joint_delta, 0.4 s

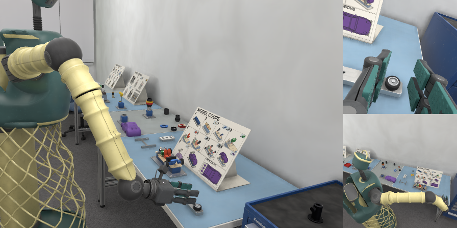R joints 110 44 -2 75 -88 56 30, 879 -598 936, 83 46 -30, 48 -87 0, 38. Torso joints 755. Base. Camera 832 -1500 1472, -4 96 -26, 100 5 6

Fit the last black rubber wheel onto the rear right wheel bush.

R491502507496506505497500
